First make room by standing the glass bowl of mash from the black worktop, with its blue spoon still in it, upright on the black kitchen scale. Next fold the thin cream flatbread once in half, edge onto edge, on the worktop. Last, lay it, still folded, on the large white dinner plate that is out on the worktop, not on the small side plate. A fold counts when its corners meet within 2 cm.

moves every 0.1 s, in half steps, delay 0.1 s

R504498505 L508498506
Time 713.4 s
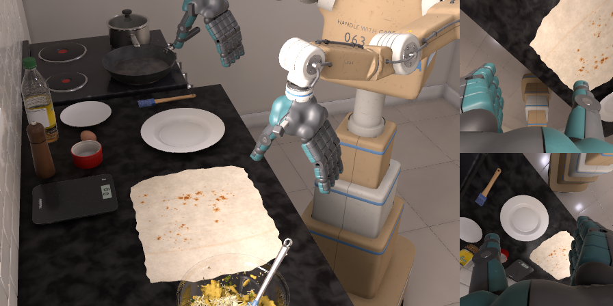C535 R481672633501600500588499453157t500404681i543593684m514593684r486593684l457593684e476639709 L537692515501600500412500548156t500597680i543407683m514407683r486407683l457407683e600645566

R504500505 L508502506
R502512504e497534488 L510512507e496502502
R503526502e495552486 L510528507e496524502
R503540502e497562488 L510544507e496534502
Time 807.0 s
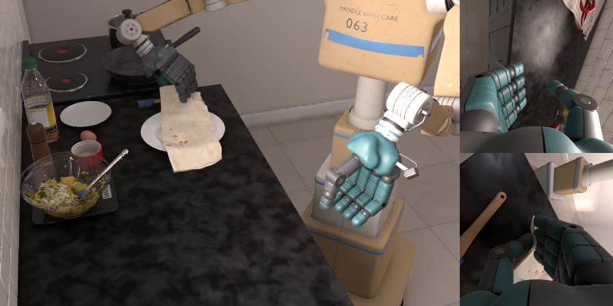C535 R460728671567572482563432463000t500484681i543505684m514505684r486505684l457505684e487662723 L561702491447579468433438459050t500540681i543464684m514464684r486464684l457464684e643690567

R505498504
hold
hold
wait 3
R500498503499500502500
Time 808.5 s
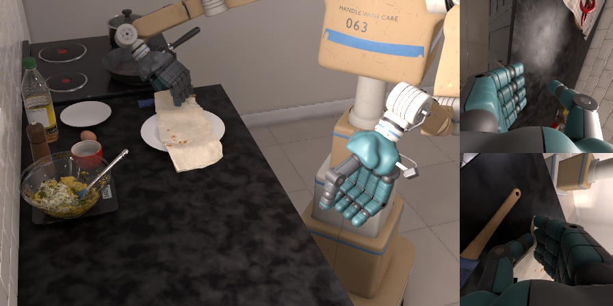C535 R455734673566571475563430467000t500484681i543505684m514505684r486505684l457505684e487665720 L560702491447579468433438459050t500540681i543464684m514464684r486464684l457464684e643691567

hold
hold
hold
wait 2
Rt500511495i500497498m500497498r500497498l500497498
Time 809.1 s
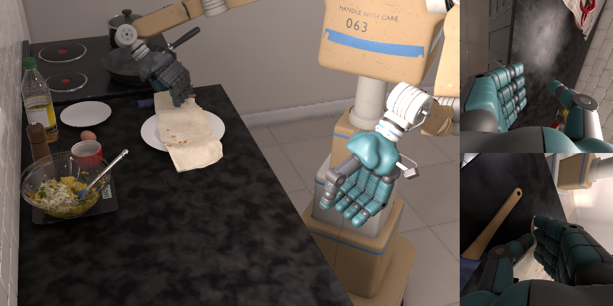C535 R455734673565571474563430467000t500484681i543505684m514505684r486505684l457505684e487665720 L561702491447579468433438459050t500540681i543464684m514464684r486464684l457464684e643691567

Rt500501498i500507500m500507500r500507500l500507500
Rt500490499i500517500m500517500r500517500l500517500
Rt500486500i500514499m500514499r500514499l500514499
Ri500514500m500514500r500514500l500514500
Ri500509500m500509500r500509500l500509500
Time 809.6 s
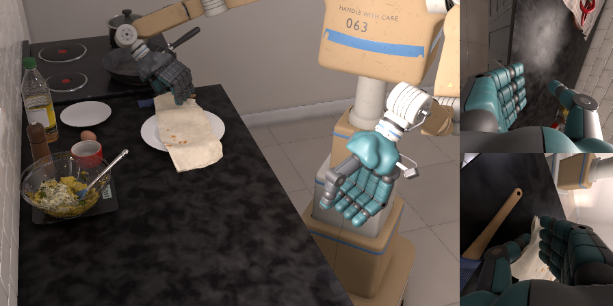C535 R455734673565571474563430467016t500477680i543519683m514519683r486519683l457519683e487665720 L561702491447579468433438459050t500540681i543464684m514464684r486464684l457464684e643691567

hold
hold
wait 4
R504494505
R501494506
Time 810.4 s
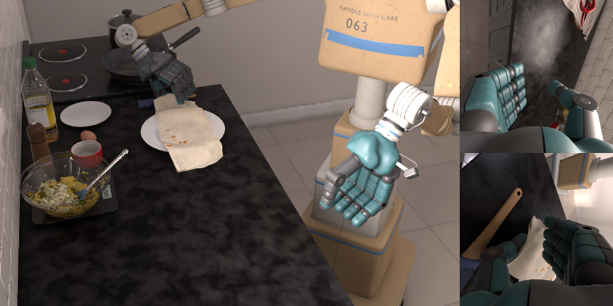C535 R455734673565571474563430467030t500471681i543526684m514526684r486526684l457526684e487665720 L561702491447579468433438459050t500540681i543464684m514464684r486464684l457464684e643691567

R497494510
R496492512
R491490516
R489488519
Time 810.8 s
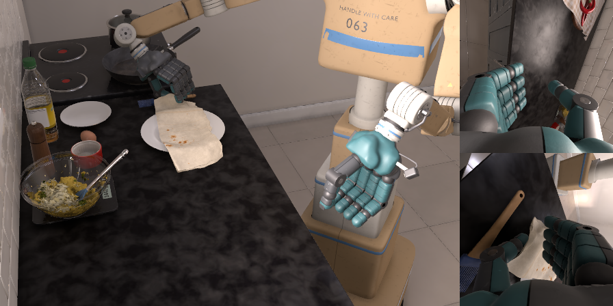C535 R454734675565571474563430467030t500471681i543526684m514526684r486526684l457526684e486665720 L561702491447579468433438459050t500540681i543464684m514464684r486464684l457464684e643691567

R489486522
R487484525
R487474525502502501500
R490460525505504504500
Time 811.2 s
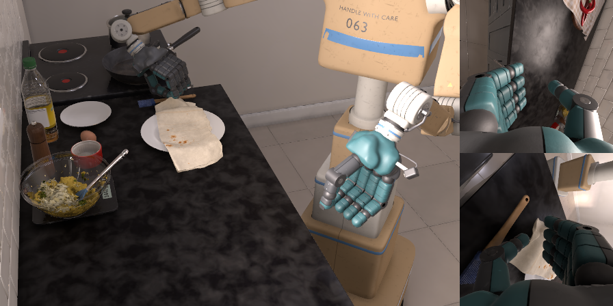C535 R450732680565571474563430467030t500471681i543526684m514526684r486526684l457526684e485663717 L561702491447579468433438459050t500540681i543464684m514464684r486464684l457464684e643691567

R492444524508506503500
R499428522509506504500
R506416516508506503500
R512406514508506503500
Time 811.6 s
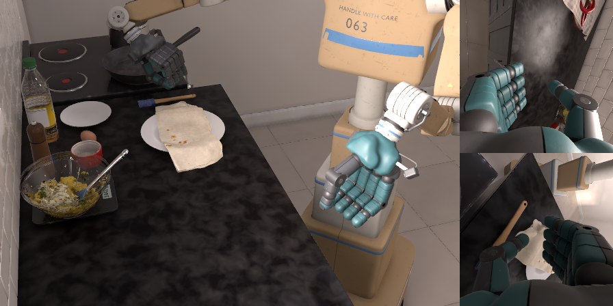C535 R447721684563574475563433461030t500471680i543526684m514526684r486526684l457526684e484655723 L561702491447579468433438459050t500540681i543464684m514464684r486464684l457464684e643691567

R515414511505506504500
R514432508503504502500
R511458505
R506480505
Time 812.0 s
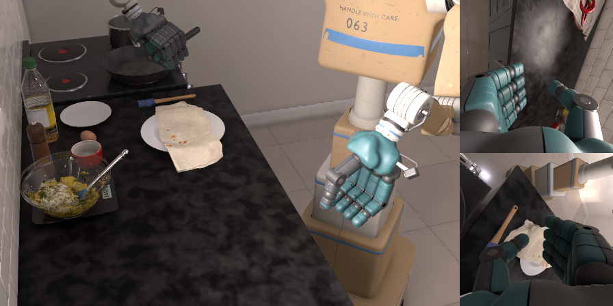C535 R449705686560577477564437456030t500471680i543526684m514526684r486526684l457526684e485636731 L561702491447579468433438459050t500540681i543464684m514464684r486464684l457464684e643690567

R505494504498502499500
R506496502
hold
R511496495500502500500t500495500i500505500m500505500r500505500l500505500
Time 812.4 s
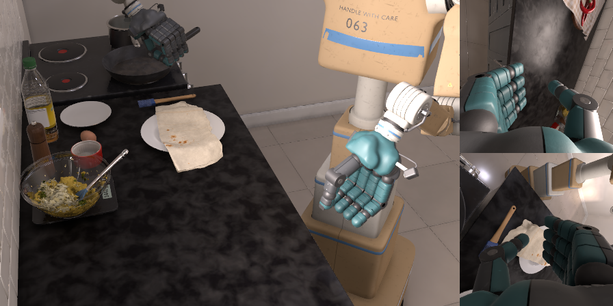C535 R448703686560576476563436455030t500471680i543526684m514526684r486526684l457526684e485634731 L560702491447579468433438459050t500540681i543464684m514464684r486464684l457464684e643690567

R513500485497504500500t500492500i500508500m500508500r500508500l500508500
R520506465495510504500t500493500i500507500m500507500r500507500l500507500
R526514443492518504500
R532516425489522505500
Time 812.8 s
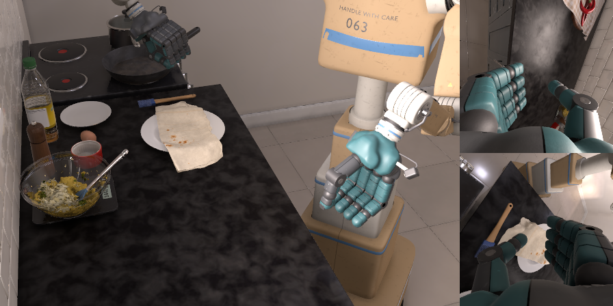C535 R450705681559576472561436454042t500465681i543533684m514533684r486533684l457533684e486633733 L561702491447579468433438459050t500540681i543464684m514464684r486464684l457464684e643690567

R536518415486526505500
R537518411490528507500
R537518411496530509500
R537514408501532513500
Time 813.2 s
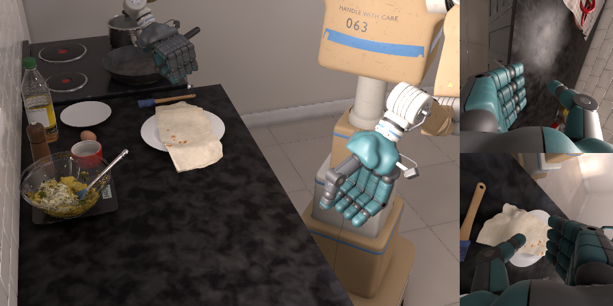C535 R456710663550576458555435448045t500463681i543534684m514534684r486534684l457534684e487627735 L561702491447579468433438459050t500540681i543464684m514464684r486464684l457464684e643690567

R538514409505534514500
R538512414508534516500
R535510424508532516500
R531508433507530517500
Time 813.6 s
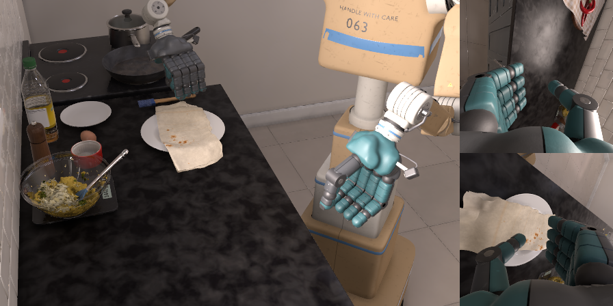C535 R464715641529583452545444431045t500463681i543534684m514534684r486534684l457534684e486619733 L561702490447579468433438459050t500540681i543464684m514464684r486464684l457464684e643690567

R529506442507528517500
R526504447508526520500
R525506449509526521500
R523508448511526523500
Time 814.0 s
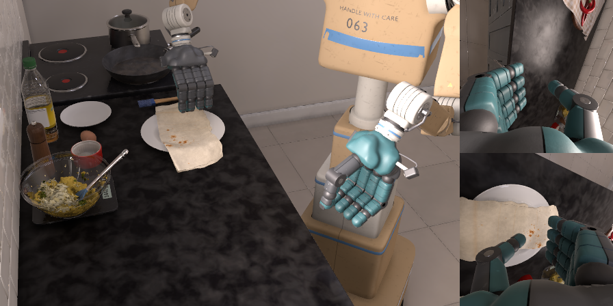C535 R469718630512588453538453421045t500463681i543534684m514534684r486534684l457534684e486629734 L561702491447579468433438459050t500540681i543464684m514464684r486464684l457464684e643691567

R521508446510526524500
R520508448511526525500
R519508452512524524500
R520510455514520522500
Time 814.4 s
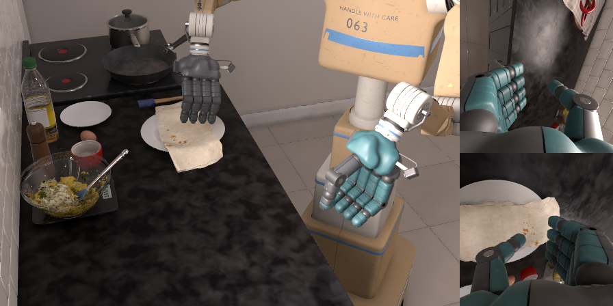C535 R473721617486592462528467410045t500463681i543534684m514534684r486534684l457534684e492675721 L561702491447579468433438459050t500540681i543464684m514464684r486464684l457464684e642691567

R522514459515516523500
R521512468516514519500
R518508478512510514500
R511504491509504509500
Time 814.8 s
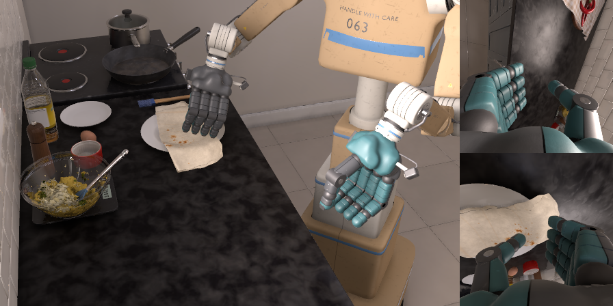C535 R475724610471592472521478405045t500463681i543534684m514534684r486534684l457534684e505698702 L561702490447579468433438459050t500540681i543464684m514464684r486464684l457464684e642691567

R506500499
hold
hold
hold
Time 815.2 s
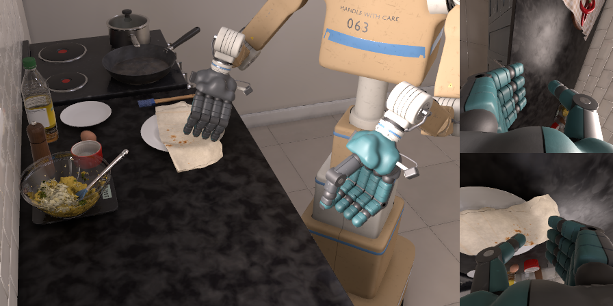C535 R476725609467591476520482404045t500463681i543534684m514534684r486534684l457534684e510703696 L561702491447579468433438459050t500540681i543464684m514464684r486464684l457464684e642691567

R503498502t500494500i500505500m500505500r500505500l500505500
R502500504500498503500t500489500i500511500m500511500r500511500l500511500
R503502507501494506500t500484500i500516500m500516500r500516500l500516500
R503504507500492507500t500481500i500518500m500518500r500518500l500518500
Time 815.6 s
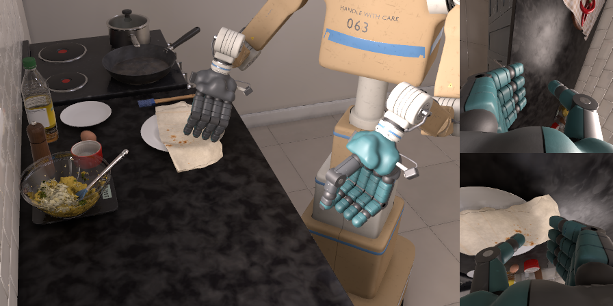C535 R476726609466591476521483404057t500458681i543541684m514541684r486541684l457541684e511704697 L561702490447579468433438459050t500540681i543464684m514464684r486464684l457464684e642691567

R501504508500490507500t500480500i500518500m500518500r500518500l500518500
R500504507500490507500
R500504507500490507500
R501506508501490506500
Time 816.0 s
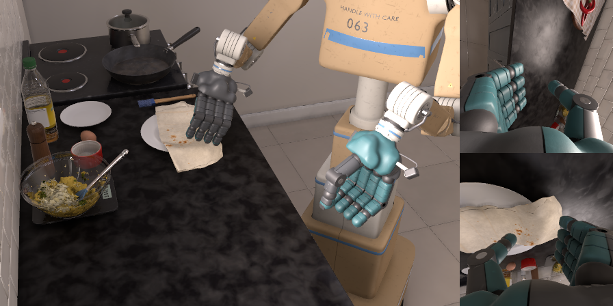C535 R476727610463589474529484406095t500439681i543560684m514560684r486560684l457560684e514705701 L561702491447579468433438459050t500540681i543464684m514464684r486464684l457464684e642691567

R501506508501490506500
R500504507498490506500
R500504510500490507500
R501504508500490507500
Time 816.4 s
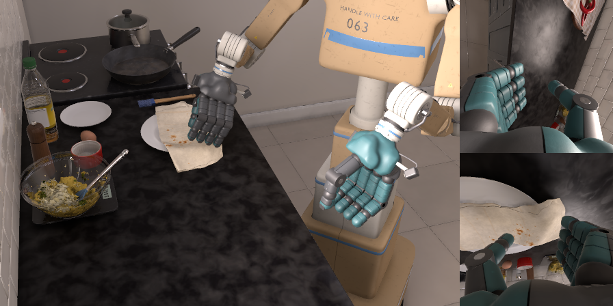C535 R475729611462588471536485408099t500436681i543561684m514561684r486561684l457561684e515705704 L561702491447579468433438459050t500540681i543464684m514464684r486464684l457464684e642691567

R500504507500490507500
R500506507500490507500
R500504507500490507500
R503504507499492504500
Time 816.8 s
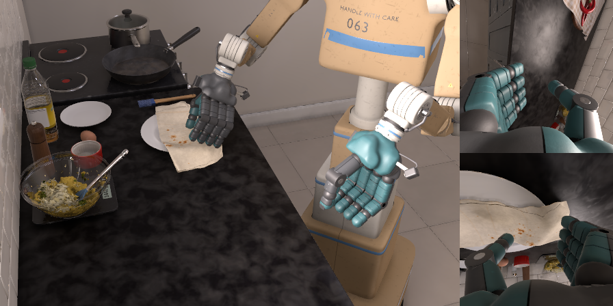C535 R475731613460586468544488411099t500436681i543561684m514561684r486561684l457561684e517705708 L561702491447579468433438459050t500540681i543464684m514464684r486464684l457464684e642691567

R501502506499494504500
R501502506499496504500
hold
hold
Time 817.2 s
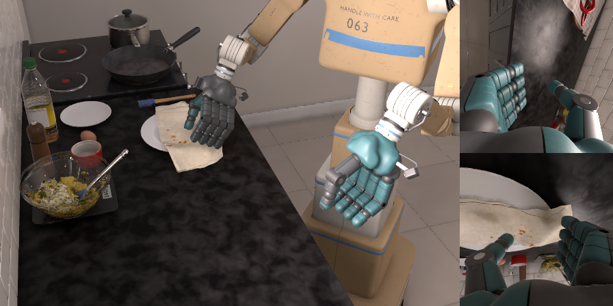C535 R475732614459585466548489413099t500436681i543561684m514561684r486561684l457561684e518705712 L561702491447579468433438459050t500540681i543464684m514464684r486464684l457464684e642691567

hold
R503498500
R503502502
R503508502
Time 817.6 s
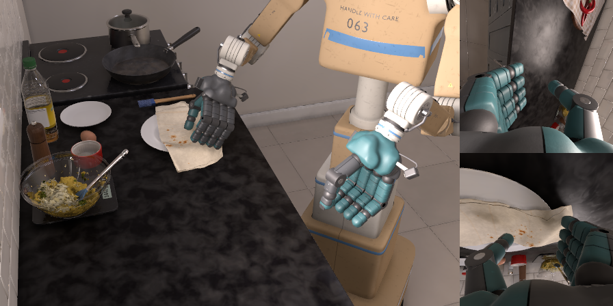C535 R475732614458584466549489413099t500436681i543561684m514561684r486561684l457561684e519705712 L561702491447579468433438459050t500540681i543464684m514464684r486464684l457464684e642690567

R505512504
R505514504
R505514504
R503510502
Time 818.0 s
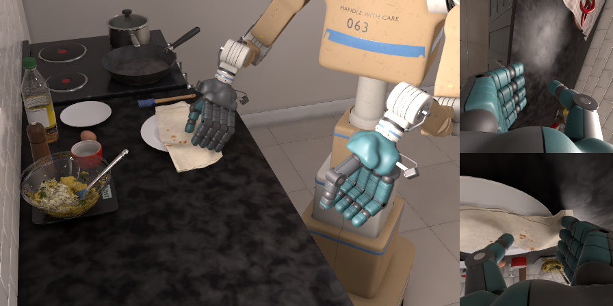C535 R475736614458584466549489413099t500436681i543561684m514561684r486561684l457561684e522707712 L561702491447579468433438459050t500540681i543464684m514464684r486464684l457464684e642690567

R503504502500502500500
R503500502
hold
hold
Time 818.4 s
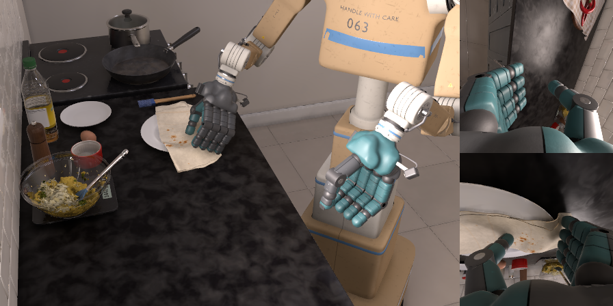C535 R475737615458584466548489413099t500436681i543561684m514561684r486561684l457561684e523708712 L561702491447579468433438459050t500540681i543464684m514464684r486464684l457464684e642690567

R499500502
R496502502
hold
Ri500501500
hold
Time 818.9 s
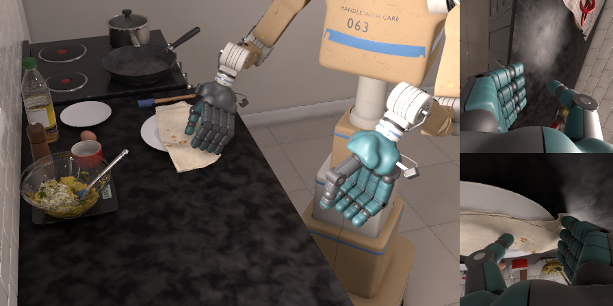C535 R475738615458584467548489413099t500436681i543561684m514561684r486561684l457561684e523707712 L561702491447579468433438459050t500540681i543464684m514464684r486464684l457464684e642690567

R502500501t500499500i500501500
Rt500495499i500504499m500503500r500503500l500503500
R503500500t500488499i500511499m500509500r500509500l500509500
R504500498t500483499i500516499m500512500r500512500l500512500
R505500496502500501500t500483499i500516499
R506500495t500485499i500508500
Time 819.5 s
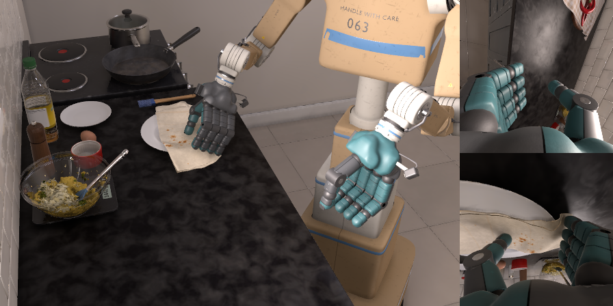C535 R475738614458584467548490413118t500427680i543571684m514571684r486571684l457571684e524708710 L561702491447579468433438459050t500540681i543464684m514464684r486464684l457464684e642690567

R508498496i500502500
R507498497i500499500
R506498495500498500500t500504501m500499500r500499500l500499500
R506496495t500514502i500496500m500496500r500496500l500496500
